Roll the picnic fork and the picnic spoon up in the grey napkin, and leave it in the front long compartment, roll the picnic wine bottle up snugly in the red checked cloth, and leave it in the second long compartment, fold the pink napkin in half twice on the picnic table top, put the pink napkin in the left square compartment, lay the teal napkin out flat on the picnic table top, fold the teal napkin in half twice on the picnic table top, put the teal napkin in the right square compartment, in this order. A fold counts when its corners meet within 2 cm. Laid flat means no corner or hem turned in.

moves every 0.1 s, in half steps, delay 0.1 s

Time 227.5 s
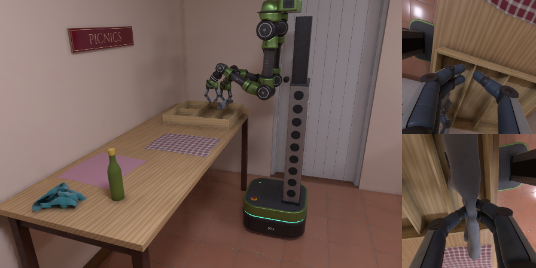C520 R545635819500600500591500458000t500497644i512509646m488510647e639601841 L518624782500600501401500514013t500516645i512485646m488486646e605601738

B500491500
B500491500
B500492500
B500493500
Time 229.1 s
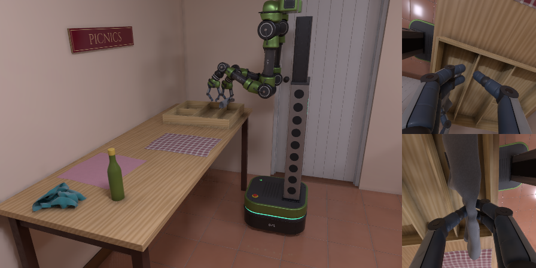C520 R548635828500600500591500458000t500497644i512509646m488510647e643601849 L522624791500600501401500514013t500516645i512485646m488486646e608601747

hold
hold
R510510500
R518522500
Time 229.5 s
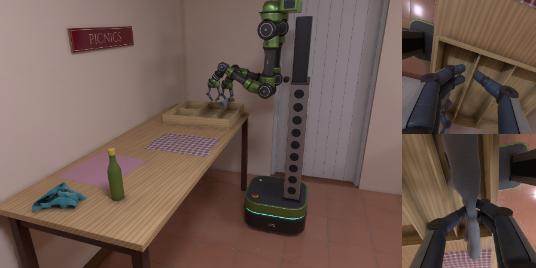C520 R548635828500600500591500458000t500497644i512509646m488510647e643601849 L522624791500600501401500514013t500516645i512485646m488486646e608601747

R528538502500502500500
R530546502
R530552502
R528554502500502500500
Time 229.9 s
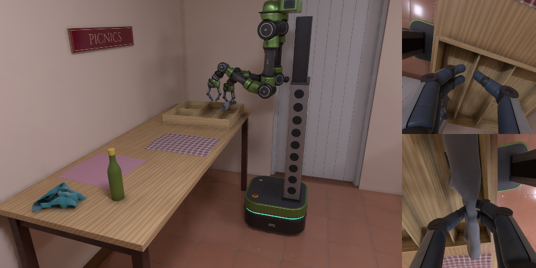C520 R552642828500600500590500457000t500497644i512509646m488510647e648601851 L522624791500600501401500514013t500516645i512485646m488486646e608601747

R522556502
R518556502
R514552502
R510544504
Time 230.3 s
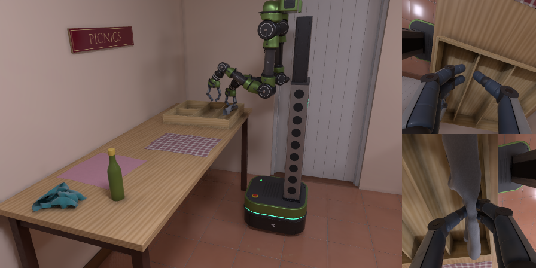C520 R555652828500600500590500457000t500497644i512509646m488510647e651601853 L522624791500600501401500514013t500516645i512485646m488486646e608601747

R506528504
hold
R502504500
hold
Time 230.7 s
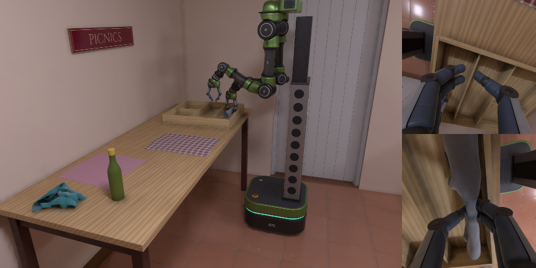C520 R556656829500600500590500457000t500497644i512509646m488510647e652600853 L522624791500600501401500514013t500516645i512485646m488486646e608601747

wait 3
R500500500
R498502500
R494506502
R492508502
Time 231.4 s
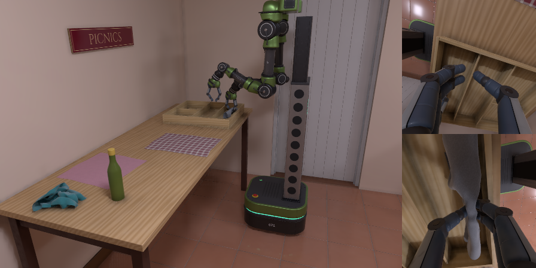C520 R556656829500600500590500457000t500497644i512509646m488510647e652600853 L522624791500600501401500514013t500516645i512485646m488486646e608601747

R492510502
R492510502
R494510502500500502500
R492508502
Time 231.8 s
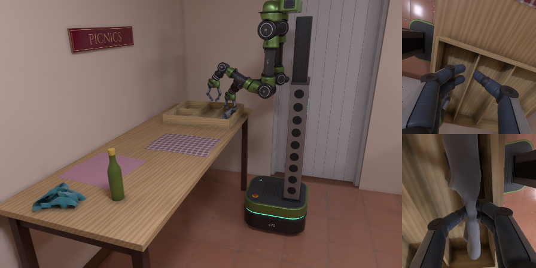C520 R554658829500600500590500457000t500497644i512509646m488510647e650601852 L522624791500600501401500514013t500516645i512485646m488486646e608601747

R494510504
R492510504
R492510504
R492508504
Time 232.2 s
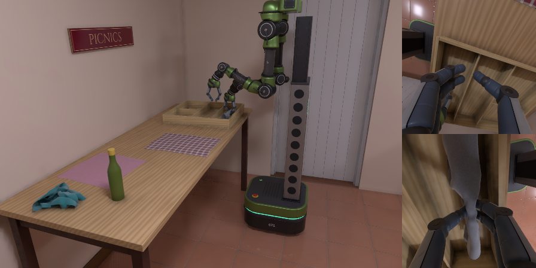C520 R552660830500600500590500457000t500497644i512509646m488510647e650601852 L522624791500600501401500514013t500516645i512485646m488486646e608601747

R492508504
R492508504
R492508502
R492508502
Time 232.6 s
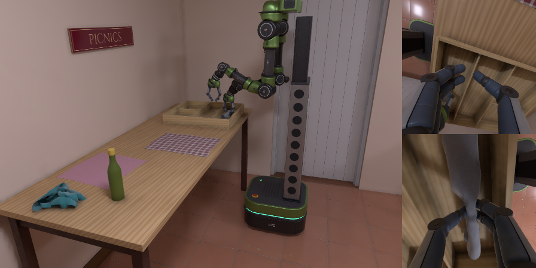C520 R551662831500600500590500457000t500497644i512509646m488510647e648601851 L522624791500600501401500514013t500516645i512485646m488486646e608601747

R492510502
R490510502
R490510502
R490510502
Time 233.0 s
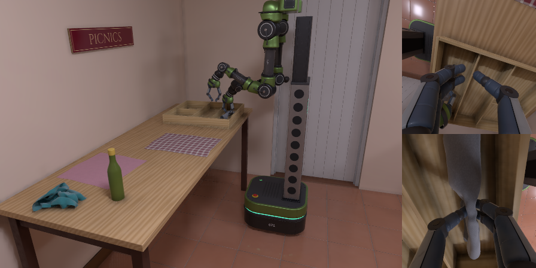C520 R549663831500600500590500457000t500497644i512509646m488510647e647601851 L522624791500600501401500514013t500516645i512485646m488486646e608601747

R492510504
R494508504
R496510504
R496512502
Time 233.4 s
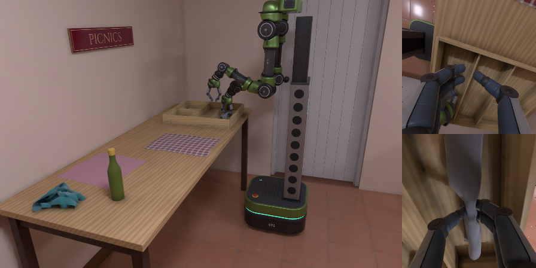C520 R547665832499600500590500457000t500497644i512509646m488510647e645601850 L522624791500600501401500514013t500516645i512485646m488486646e608601747

R496512502
R496512502
R496512502
R496514502
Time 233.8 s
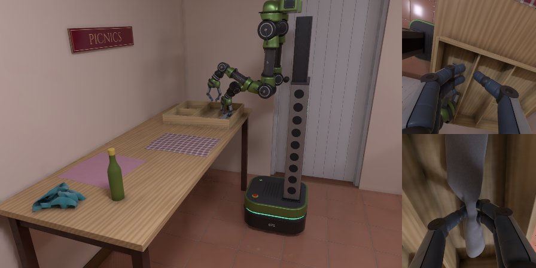C520 R546667832500600500590500457000t500497644i512509646m488509647e644601850 L522624791500600501401500514013t500516645i512485646m488486646e608601747

R496512502
R504498500
R506496500t500509496i500490496m500490496
Rt500508497i500491497m500491496
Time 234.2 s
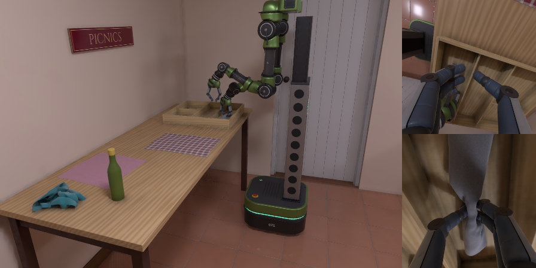C520 R546668832499600500590500457000t500497643i512509646m488509647e644601850 L522624791500600501401500514013t500516645i512485646m488486646e608601747

Rt500508496i500491496m500490496
Rt500509496i500490496
Rt500510495i500489495m500489495
Rt500511495m500488495
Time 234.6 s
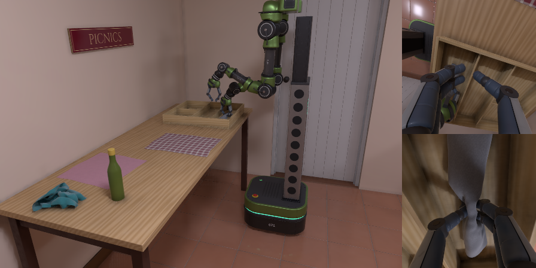C520 R546668832499600500590500457000t500497644i512509647m488510647e644601850 L522624791500600501401500514013t500516645i512485646m488486646e608601747

Rt500511494i500488495
hold
hold
hold
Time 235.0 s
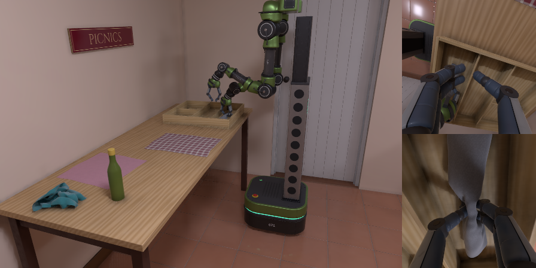C520 R546668832499600500590500457000t500497643i512509647m488509647e644601850 L522624791500600501401500514013t500516645i512485646m488486646e608601747

hold
hold
hold
hold
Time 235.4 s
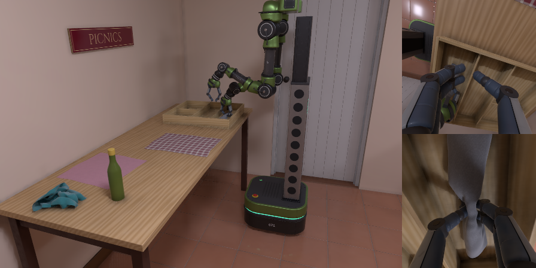C520 R546668832499600500590500457000t500497643i512509647m488510647e644601850 L522624791500600501401500514013t500516645i512485646m488486646e608601747

hold
hold
Rt500504498i500495497m500494497
Rt500488501i500507499m500507499
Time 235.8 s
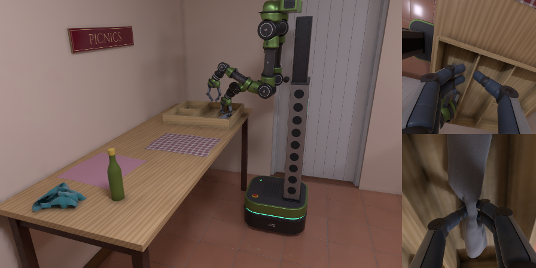C520 R546668832499600500590500457000t500497643i512509647m488510647e644601850 L522624791500600501401500514013t500516645i512485646m488486646e608601747

Rt500477502i500517500m500517500
Rt500474502i500519501m500519500
Rt500482501i500514501m500514500
Rt500492500m500506500
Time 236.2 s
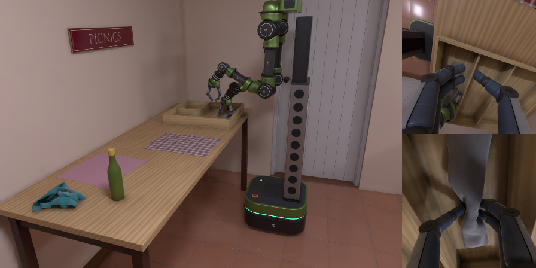C520 R546668832500600500590500457032t500475645i512524647m488524647e644601850 L522624791500600501401500514013t500516645i512485646m488486646e608601747

Ri500502500
hold
hold
hold
hold
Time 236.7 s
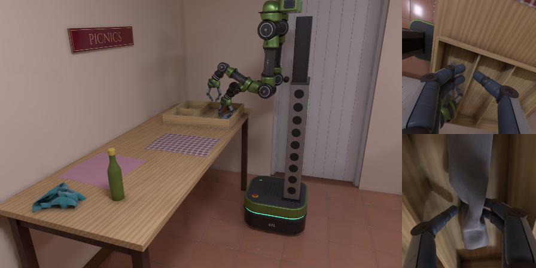C520 R546668832499600500590500457040t500471645i512528647m488528647e644601850 L522624791500600501401500514013t500516645i512485646m488486646e608601747

R502492498
R502484498502500500500
R504472498
R504462498
R504454500
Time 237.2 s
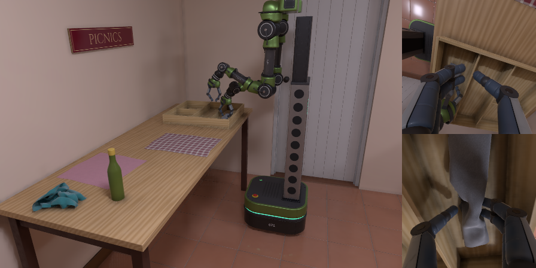C520 R546665832499600500590501457040t500471645i512528647m488528647e645601850 L522624791500600501401500514013t500516645i512485646m488486646e608601747

R504450500
R504450500
R502452500
R502450500
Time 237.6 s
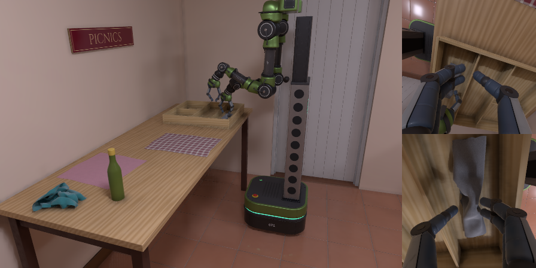C520 R547657832499600501590501457040t500471645i512528647m488528647e645601850 L522624791500600501401500514013t500516645i512485646m488486646e608601747

R502450498
R502448498
R504450498
R504452500
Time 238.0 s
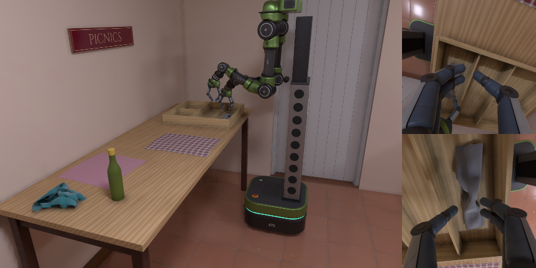C520 R547649832499600500590501457040t500471645i512528647m488528647e645601850 L522624791500600501401500514013t500516645i512485646m488486646e608601747

R504454500
R502460500
R502468500
R502480500
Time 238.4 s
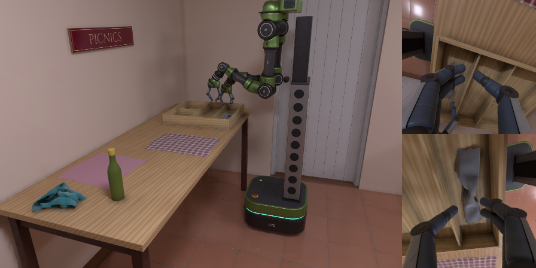C520 R547642832499600501590501457040t500471645i512528647m488528647e644601850 L522624791500600501401500514013t500516645i512485646m488486646e608601747

hold
hold
hold
hold
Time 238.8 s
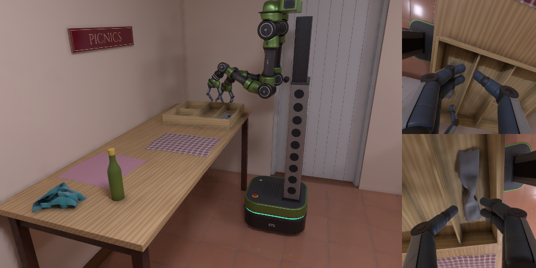C520 R547640832500600501590501457040t500471645i512528647m488528647e644601850 L522624791500600501401500514013t500516645i512485646m488486646e608601747

B500502500
B501506500
R500498498 B503513500
B504521500
B505528500
